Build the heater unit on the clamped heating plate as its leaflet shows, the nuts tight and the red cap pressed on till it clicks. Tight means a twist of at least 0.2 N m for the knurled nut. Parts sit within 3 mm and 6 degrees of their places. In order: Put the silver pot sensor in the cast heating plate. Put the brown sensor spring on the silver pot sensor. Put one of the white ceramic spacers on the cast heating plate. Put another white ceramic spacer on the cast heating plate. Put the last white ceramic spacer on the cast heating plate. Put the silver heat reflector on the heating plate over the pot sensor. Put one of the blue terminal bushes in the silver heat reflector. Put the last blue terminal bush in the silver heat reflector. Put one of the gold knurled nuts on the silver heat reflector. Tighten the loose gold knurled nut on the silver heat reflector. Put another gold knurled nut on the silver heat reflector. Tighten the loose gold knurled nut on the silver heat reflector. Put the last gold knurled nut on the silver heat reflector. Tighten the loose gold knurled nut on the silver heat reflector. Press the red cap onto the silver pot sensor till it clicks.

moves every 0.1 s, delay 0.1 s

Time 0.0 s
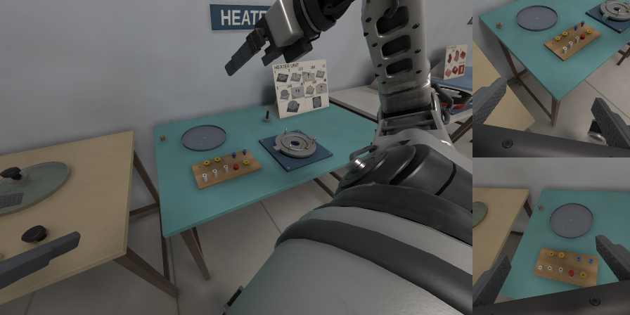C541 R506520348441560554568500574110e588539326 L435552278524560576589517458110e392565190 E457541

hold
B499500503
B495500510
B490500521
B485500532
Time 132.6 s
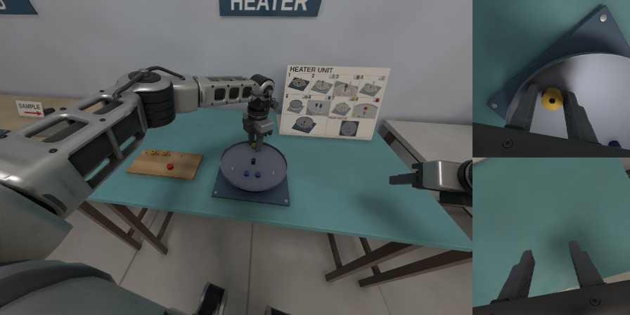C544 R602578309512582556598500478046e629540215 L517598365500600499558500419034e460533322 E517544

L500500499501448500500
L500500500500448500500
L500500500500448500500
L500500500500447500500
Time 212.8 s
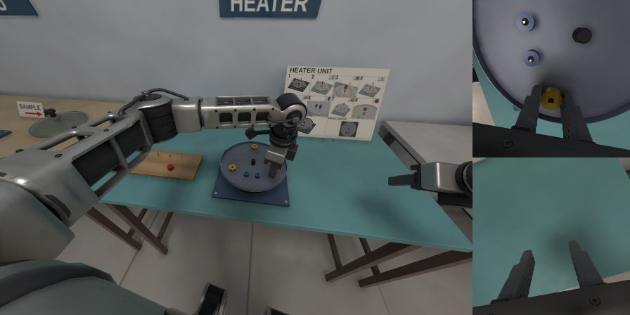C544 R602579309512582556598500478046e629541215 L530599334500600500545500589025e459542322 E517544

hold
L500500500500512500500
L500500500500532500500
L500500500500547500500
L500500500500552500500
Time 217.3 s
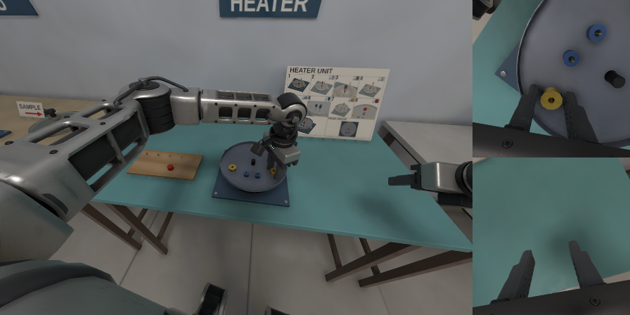C544 R602579309512582556598500478046e629541215 L530598333500600500456500590034e459537322 E517544

L500500500500448500500
L500500500500447500500
L500500500500447500500
L500500500500448500500
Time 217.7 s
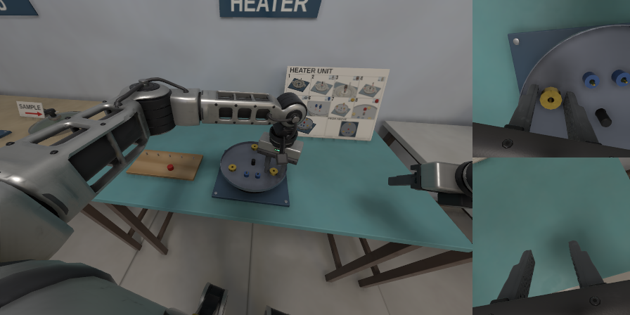C544 R602579309512582556598500478046e629541215 L530598333500600500410500543034e459537322 E517544

L500500500500448500500
L500500500500448500500
L500500500500448500500
L500500500500447500500
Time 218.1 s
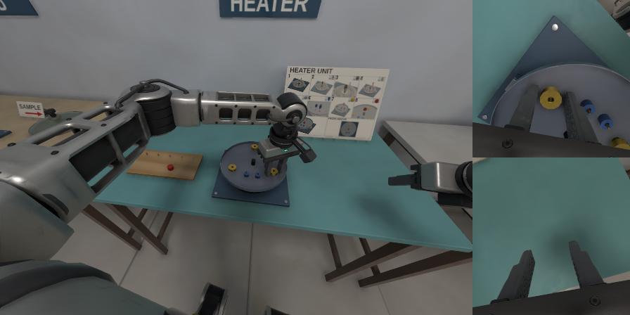C544 R602579309512582556598500478046e629541215 L530598333500600500409500458034e459538322 E517544

L500500500500447500500
L500500500501448500500
L500500500501448500500e498498500
L500500499500447499500
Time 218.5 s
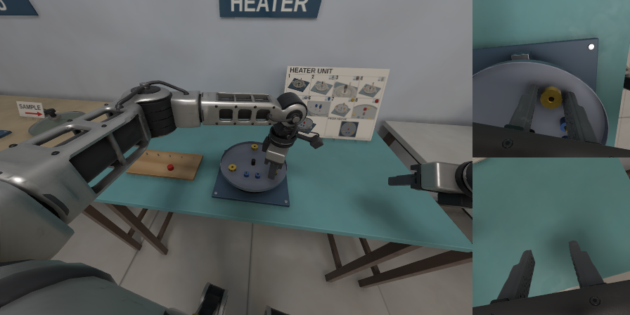C544 R602579309512582556598500478046e629541215 L530598333500600500465500406034e459538322 E517544

L500500500500447500500
L500501500500448500500
L500500500500448500500
L500500500500448500500
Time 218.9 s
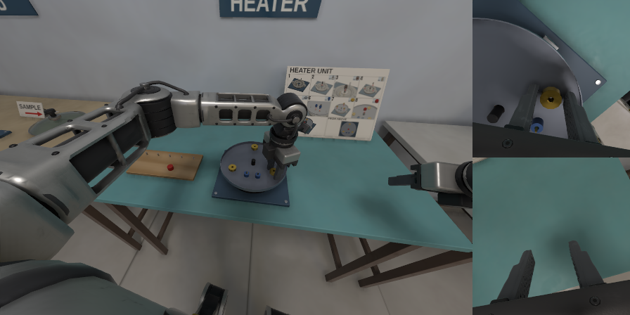C544 R602579309512582556598500478046e629541215 L530598333500600500542500409034e459539322 E517544

L500500500500447500500
L500500500500447500500
L500500500500448500500
L500500500500448500500
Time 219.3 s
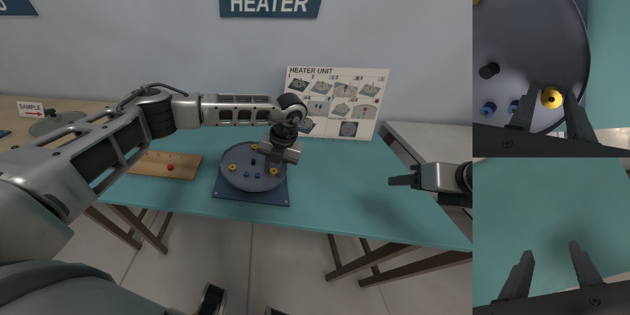C544 R602579309512582556598500478046e629541215 L530598333500600500594500466034e459540322 E517544

L500500500500448500500
L500500500500447500500
L500500500500447500500e499500500
L500500500500448500500
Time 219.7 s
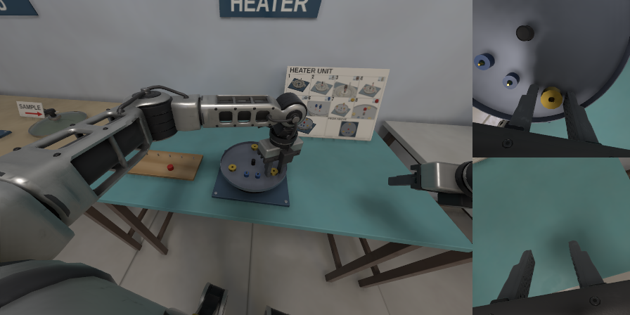C544 R602579309512582556598500478046e629541215 L530598333500600500591500543034e459541322 E517544

L500500500500448500500
L500500500500459500500
L500500500500480500500
hold
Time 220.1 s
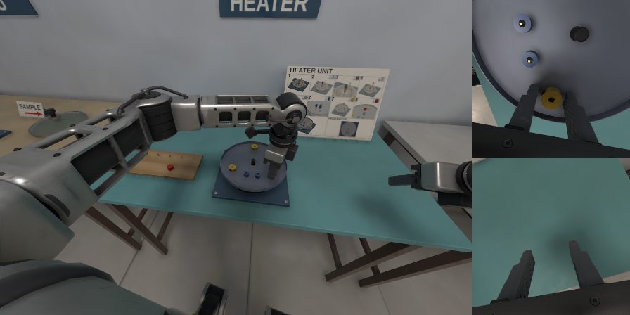C544 R602579309512582556598500478046e629541215 L530598333500600500546500589034e459541322 E517544

hold
L500500500500500500480
hold
hold
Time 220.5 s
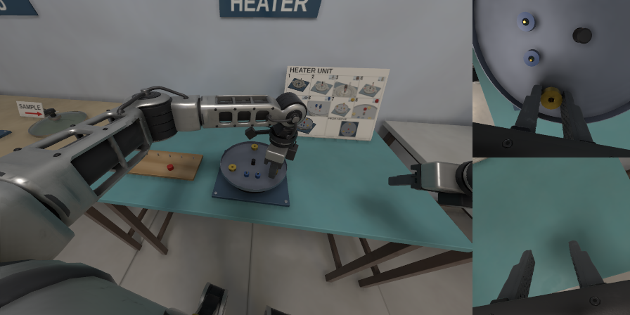C544 R602579309512582556598500478046e629541215 L530598333500600500545500589025e459541322 E517544

hold
L500500499500512500500
L500500499500533500500
L500500499500548500500
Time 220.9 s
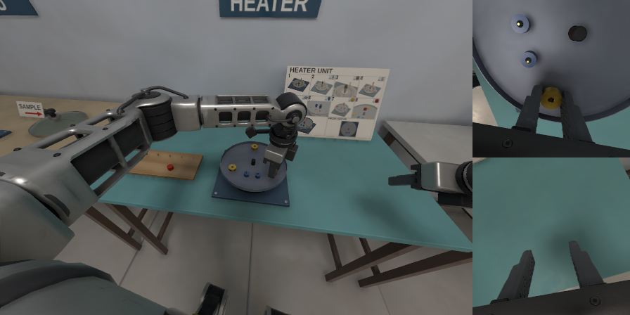C544 R602579309512582556598500478046e629541215 L530598333500600500556500583025e459541322 E517544

L500500499500552500500
L500500499500553500500
L500500499500553500500
L500500499500553500500
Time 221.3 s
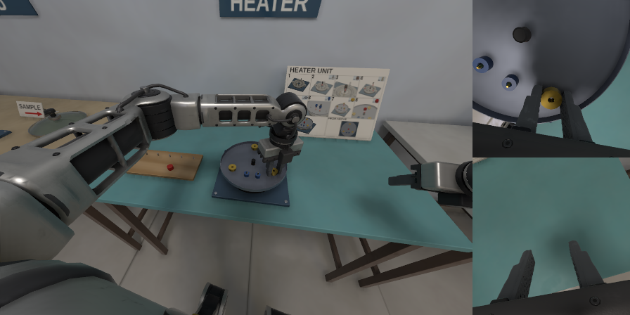C544 R602579309512582556598500478046e629541215 L530598333500600500598500520025e459540322 E517544

L500500499500553500500
L500500499500553500500
L500500499500553500500
L500500499501553500500
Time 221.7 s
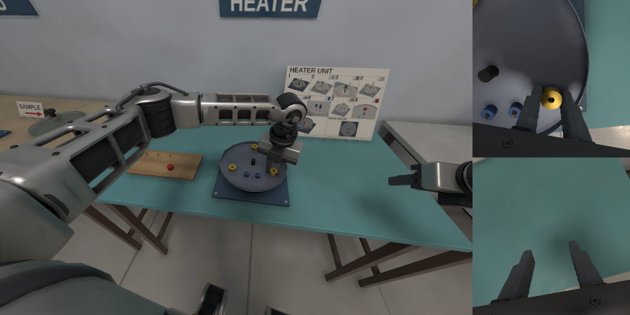C544 R602579309512582556598500478046e629541215 L530598333500600500584500445025e459539322 E517544

L500500499501553500500
L500500499500553500500
L500500499500553501500
L500499499500553501500
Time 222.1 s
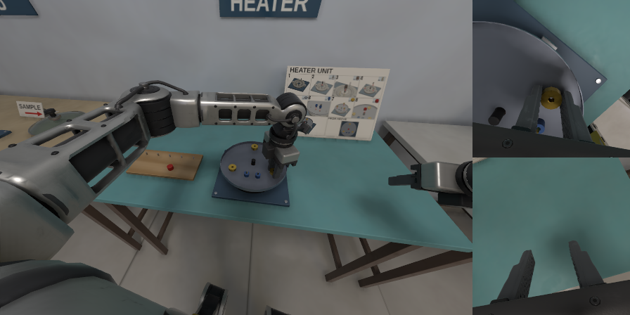C544 R602579309512582556598500478046e629541215 L530598333500600500530500404025e459538322 E517544

L500499499500553500500
L500499499500553500500
L500499499500552500500
L500499499500552500500
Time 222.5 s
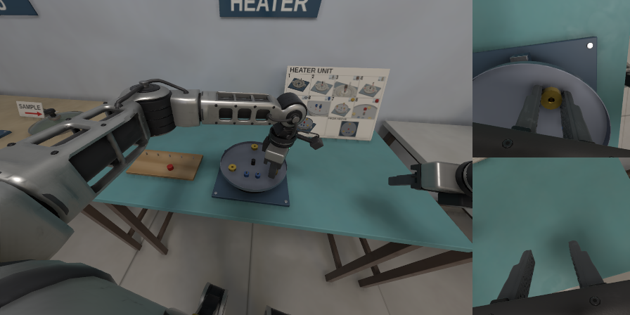C544 R602579309512582556598500478046e629541215 L530598333500600500453500412025e459538322 E517544

L500499499500553500500
L500499499500553500500
L500499499500552500500
L500499499500552500500
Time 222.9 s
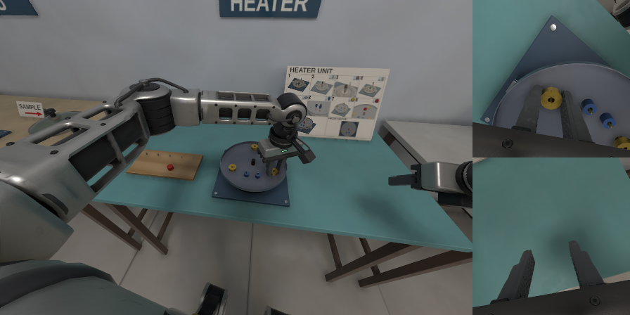C544 R602579309512582556598500478046e629541215 L530598333500600500402500480025e459537322 E517544

L500499499500553500500
L500499499500553500500
L500499499500553500500
L500499499500552500500
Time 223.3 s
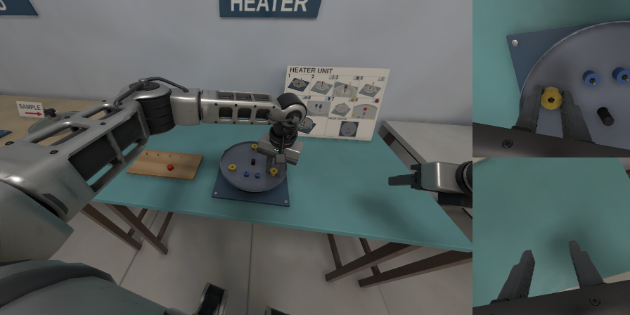C544 R602579309512582556598500478046e629541215 L530598333500600500417500555025e459537322 E517544

L500499499500552500500
L500499499500541500500
L500499499500520500500
hold
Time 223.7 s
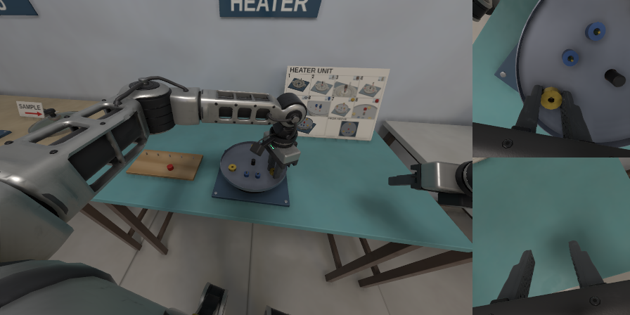C544 R602579309512582556598500478046e629541215 L530598333500600500464500593025e459536322 E517544

L500499499500501500500
hold
hold
L500499499500499500514
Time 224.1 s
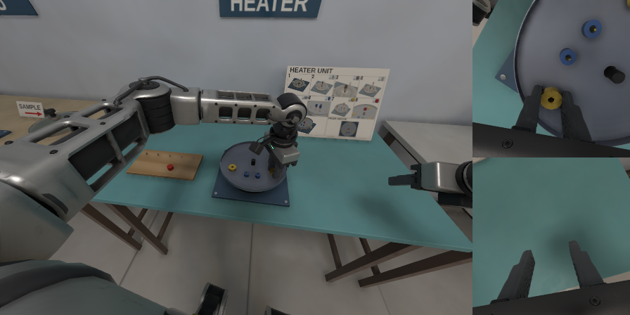C544 R602579309512582556598500478046e629541215 L530598333500600500469500595025e459536322 E517544

L500499499500499500509
hold
hold
L499500501500488500500
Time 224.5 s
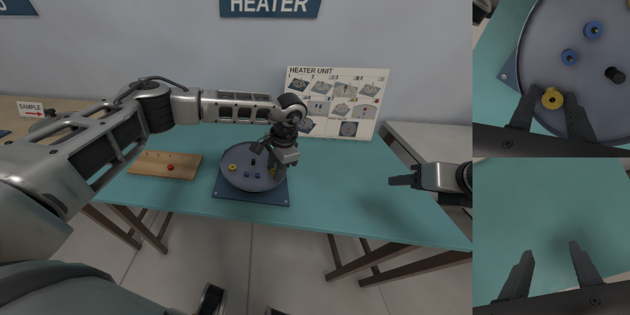C544 R602579309512582556598500478046e629541215 L530598333500600500469500595034e459536322 E517544

L499500501500467500500
L500500500500453500500
L500500500500448500500
L500500500500448500500
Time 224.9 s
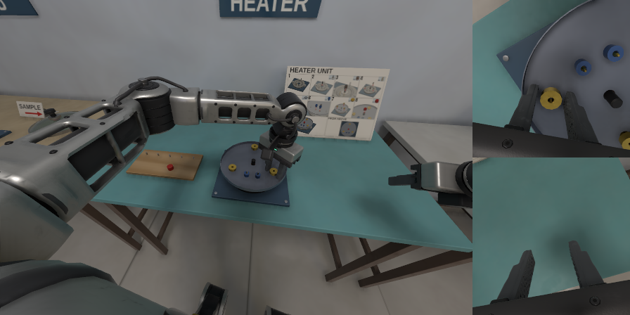C544 R602579309512582556598500478046e629541215 L530598333500600500426500568034e459537322 E517544

L500500500500448500500
L500500500500447500500
L501500500500447500500
L501500500500448500500
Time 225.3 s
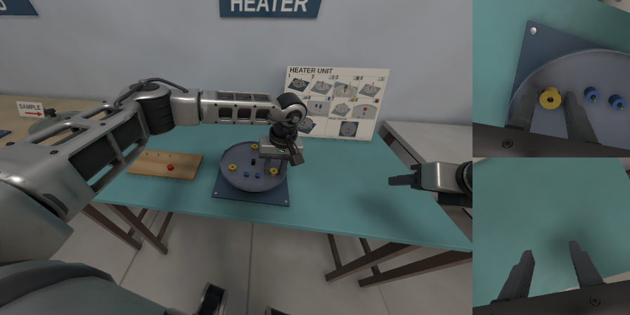C544 R602579309512582556598500478046e629541215 L530598333500600500400500496034e459537322 E517544

L500500500500448500500
L500500500500447500500
L500500500500447500500
L500500500500448500500
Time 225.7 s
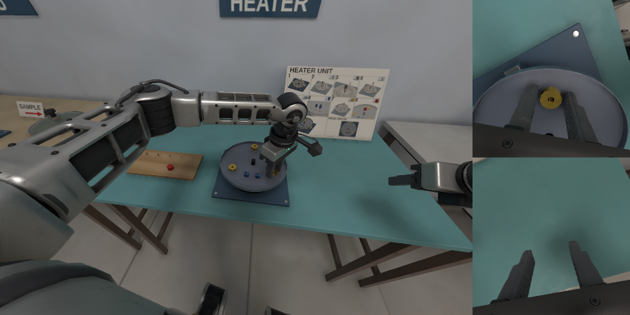C544 R602579309512582556598500478046e629541215 L530598333500600500433500426034e459538322 E517544

L499500500500448500500
L499500500501448500500e500497501
Re500503500 L500500500501448500500
L500500500500447500500
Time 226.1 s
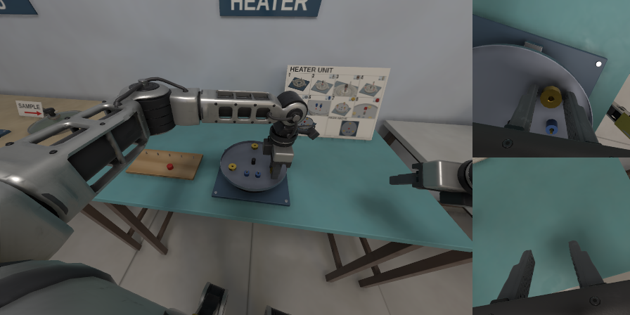C544 R602577309513582556598500478046e629540215 L530597333500600501504501400034e459536322 E517544

L500500500500447499500
L500501500500448500500
L501499500500448500500
L501500500500447500500
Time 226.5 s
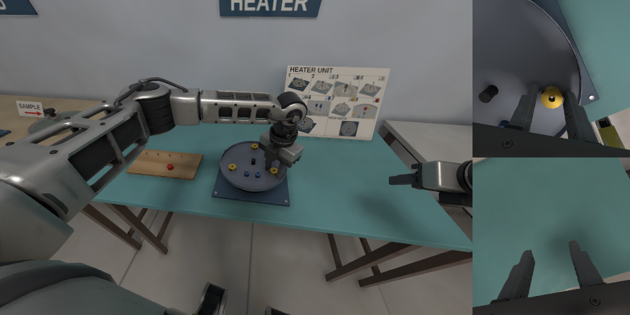C544 R602578309512582556598500478046e629541215 L530598333500600500567500425034e459537322 E517544

L500500500500447500500
L500500500500448500500
L499500500500448500500
L499500500500448500500
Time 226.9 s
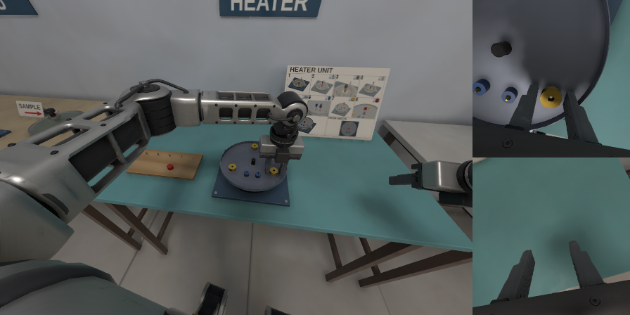C544 R602578309512582556598500478046e629541215 L530598333500600500600500504034e459538322 E517544

L500500500500447500500
L500500500500447500500
L500500500500448500500
L500500500500460500500
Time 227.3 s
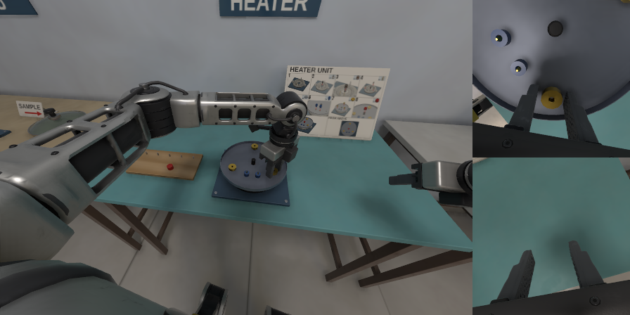C544 R602578309512582556598500478046e629541215 L530598333500600500567500574034e459539322 E517544

L500500500500480500500
hold
hold
L500500500500500500480
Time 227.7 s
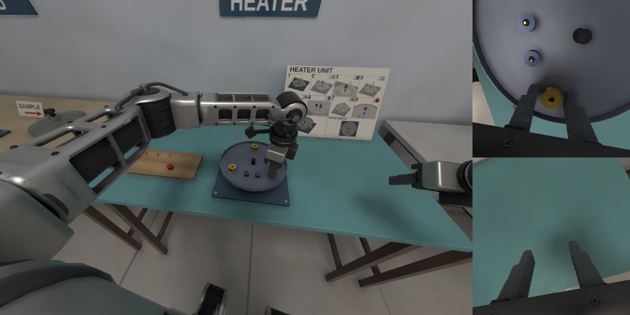C544 R602578309512582556598500478046e629541215 L530598333500600500545500589034e459539322 E517544

hold
hold
hold
L500500499500512500500
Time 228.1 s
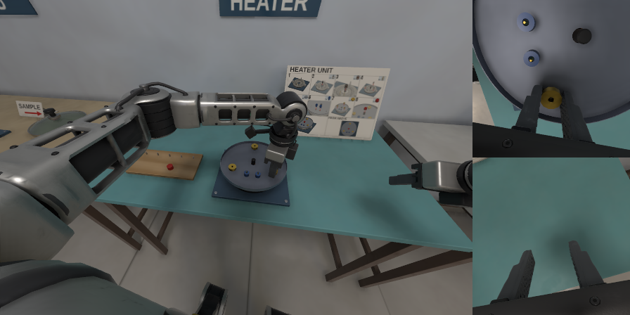C544 R602578309512582556598500478046e629541215 L530598334500600500545500589025e459539322 E517544

L500500499500533500500
L500500499500548500500
L500500499500552500500
L500500499500553500500
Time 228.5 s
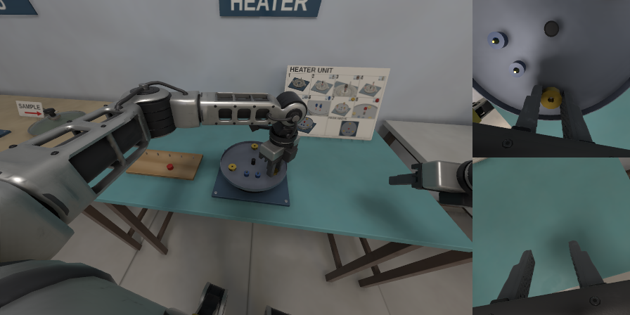C544 R602578309512582556598500478046e629541215 L530598334500600500583500556025e459539322 E517544

L500500499500553500500
L500500499500553500500
L500500499500553500500
L500500499500553500500
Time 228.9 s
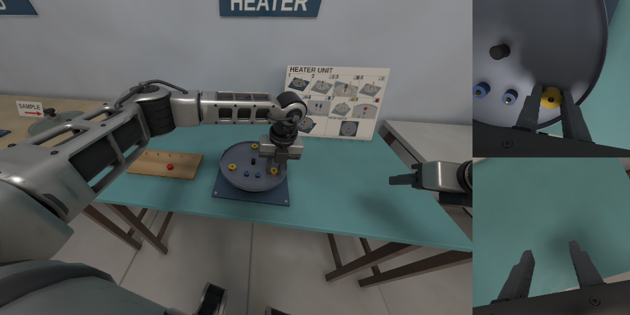C544 R602578309512582556598500478046e629541215 L530598334500600500598500481025e459538322 E517544

L499500499500553500500
L499500499500553500500
L499500499500553500500
L499500499500553500500
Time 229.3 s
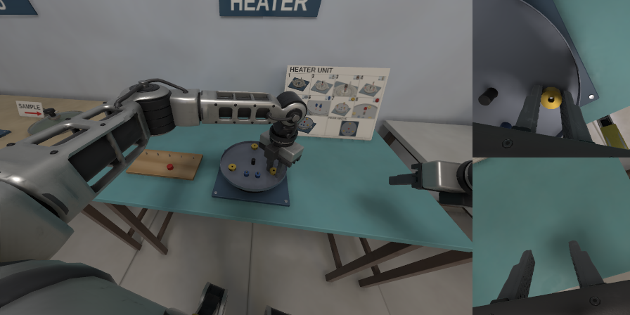C544 R602578309512582556598500478046e629541215 L530598333500600500556500417025e459538322 E517544

L499500499501553500500
L499500499501553500500
L499500499500553501500
L499500500500553501500
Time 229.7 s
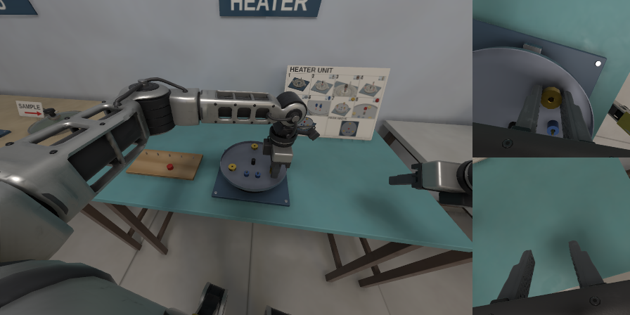C544 R602578309512582556598500478046e629541215 L530598333501600500491500400025e459537322 E517544

L499500500500553500500
L499500500500553500500
L499500500500553500500
L499500500500552500500
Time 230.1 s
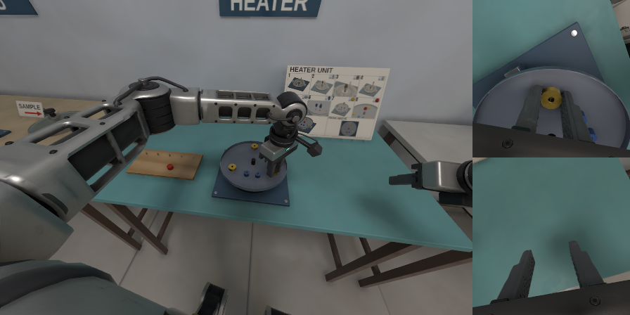C544 R602578309512582556598500478046e629541215 L530598333500600500417500444025e459537322 E517544

L499500500500552500500
L499500500500553500500
L500500500500553500500
L500499500500552500500
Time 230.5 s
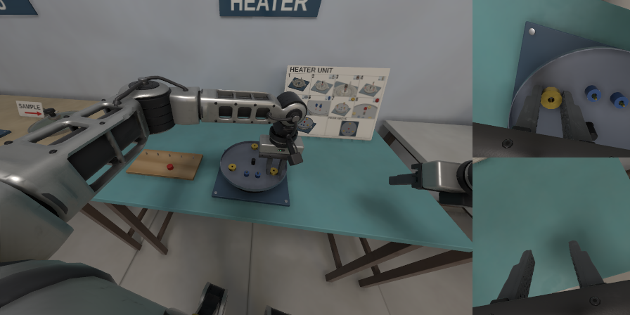C544 R602578309512582556598500478046e629541215 L530598333500600500402500519025e459536322 E517544

L500499500500552500500
L500499500501553500500
L500499500500553500500
L500499500500541500500
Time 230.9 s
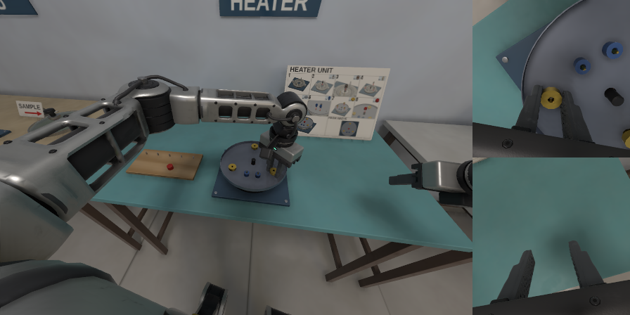C544 R602578309512582556598500478046e629541215 L530598333500600500444500583025e459536322 E517544

L500499500500520500500
hold
hold
L500499500500500500514
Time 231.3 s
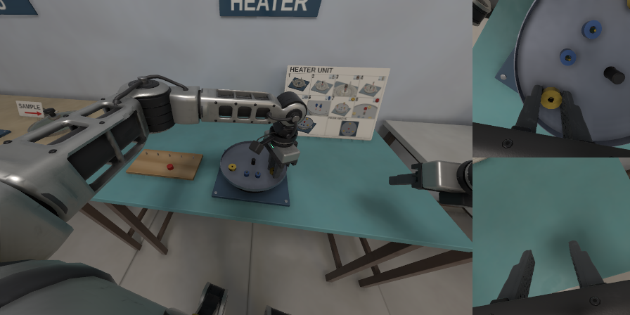C544 R602578309512582556598500478046e629541215 L530598333500600500469500595025e459536322 E517544

L500499500500500500509
L500500500500496500500
L500501500500478500500
L500501500500458500500
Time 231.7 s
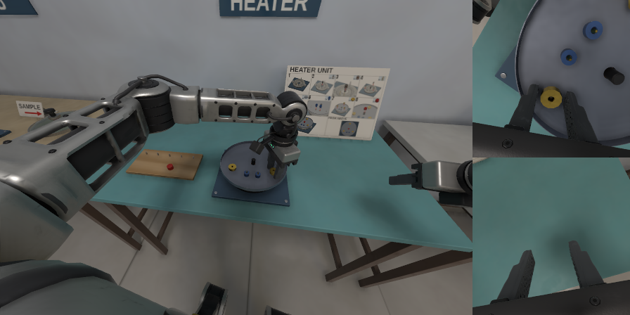C544 R602578309512582556598500478046e629541215 L530598334500600500467500594034e459536322 E517544

L500500499500449500500
L500500499500448500500
L500500500500448500500
L500500501500447500500
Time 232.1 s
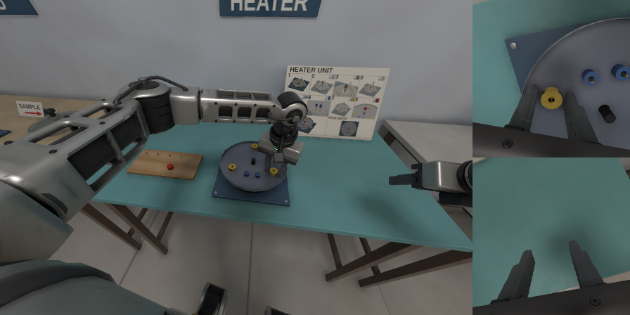C544 R602578309512582556598500478046e629541215 L530598333500600500410500543034e459536322 E517544

L500500500500447500500
L500500500500448500500
L500500500500448500500
L500500500500448500500
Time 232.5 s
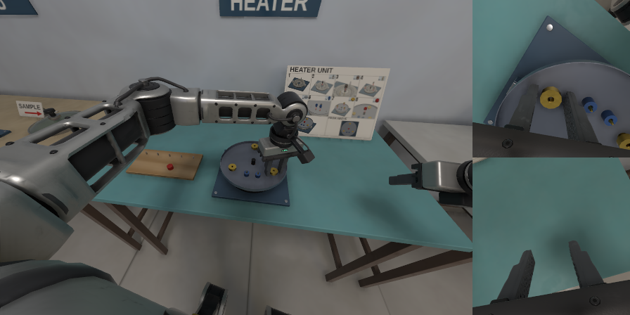C544 R602578309512582556598500478046e629541215 L530598333500600500406500467034e459537322 E517544

L500500500500448500500
L500500500500447500500
L500500500500447500500
L500500500500448500500
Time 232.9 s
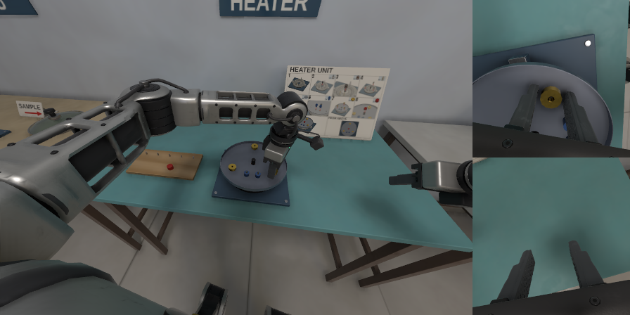C544 R602578309512582556598500478046e629541215 L530598333500600500457500410034e459538322 E517544

L500500500501448500500
L500500500501447500500e498498500
L500500500500447500500
L500500500500448500500
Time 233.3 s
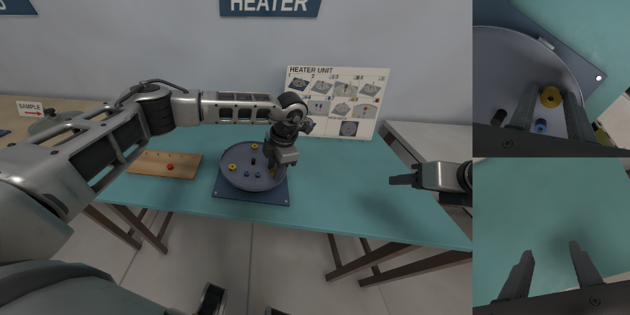C544 R602578309512582556598500478046e629541215 L530598333500600500524500403034e459538322 E517544

L500500500500448500500
L500500500500448500500
L500500500500447500500
L500500500500447500500
